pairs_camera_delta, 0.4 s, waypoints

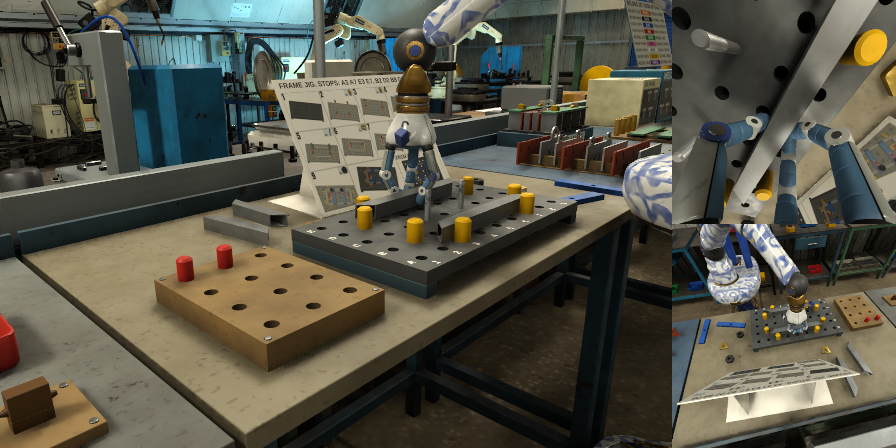R 135 -54 976, 0 96 27, -67 -20 71, 15, tips 0 -26 147, 8 8 142, -3 8 144. Base. Camera 298, -2 -96 -29

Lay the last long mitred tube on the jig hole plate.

position x=-1 y=+1 z=+3 grip=-15 thumb thumb_x=+0 thumb_y=+25 thumb_z=-12 index index_x=-16 index_y=-13 index_z=-12 middle middle_x=+17 middle_y=-21 middle_z=-18 | base forward=+0 left=+0 turn_left=+0.0
